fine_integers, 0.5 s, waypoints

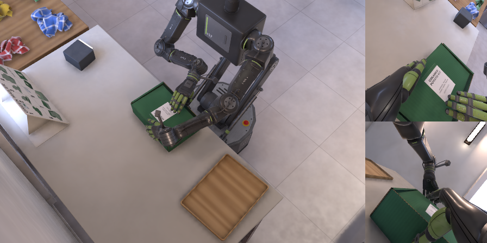R 419 91 874, 61 19 -76, 73 23 64, 96, tips 15 -12 123, 21 105 125, 4 107 125, -13 107 122, -28 105 102. L 533 106 900, -81 -25 -54, -56 61 56, 29, tips 55 -104 75, 27 -143 97, 4 -153 102, -17 -145 97, -40 -123 85. Base. Camera 1139 808 2506, -36 -35 -87, -72 70 1
41926,9098,87356,15464,21165,7699,9600,1474,-1192,12281,2144,10459,12462,366,10656,12500,-1275,10660,12197,-2828,10457,10211,53346,10609,89972,10467,-18752,-2493,2939,5541,-10377,7477,2655,-14327,9714,418,-15306,10201,-1744,-14483,9706,-3973,-12331,8464,0,0,0

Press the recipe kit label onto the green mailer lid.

42758,8972,87026,15472,21167,7737,9600,1476,-1205,12277,2149,10627,12390,374,10633,12473,-1271,10589,12201,-2769,10494,10169,52155,10645,89481,10483,-18795,-2457,2853,5550,-10420,7504,2638,-14273,9670,407,-15315,10188,-1746,-14596,9576,-3964,-12275,8524,9,76,1
